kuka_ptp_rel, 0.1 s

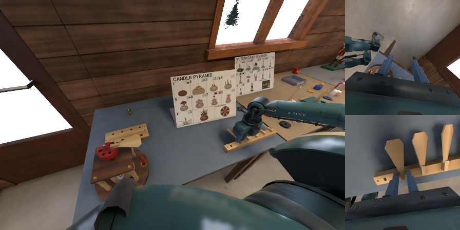R joints 67 92 -93 109 -98 69 19, 311 -473 53, -5 -2 -100, -1 -100 2, 22. L joints 103 93 -84 110 97 -109 -45, 327 469 285, 0 -1 -100, 89 45 0, 51. Torso joints 396. Base. Head -20 43. Camera 107 -28 549, 68 -25 -69, -34 -94 0

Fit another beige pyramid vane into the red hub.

R: PTP_REL {A1 -0.11, A2 -0.13, A3 -0.05, A4 -0.21, A5 -0.02, A6 -0.17, A7 -0.06}
